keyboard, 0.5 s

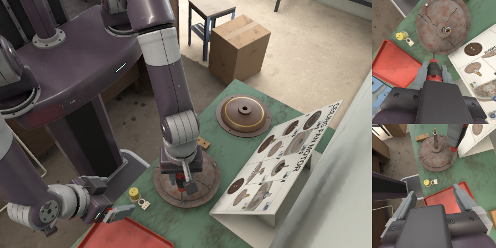R -174 659 274, 39 82 42, 73 0 -68, 94. L -12 664 326, 0 100 0, 100 0 5, 33. Base. Camera 865, 0 80 60, 100 0 0

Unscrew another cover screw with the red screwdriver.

L> r7 s1 q1 x10
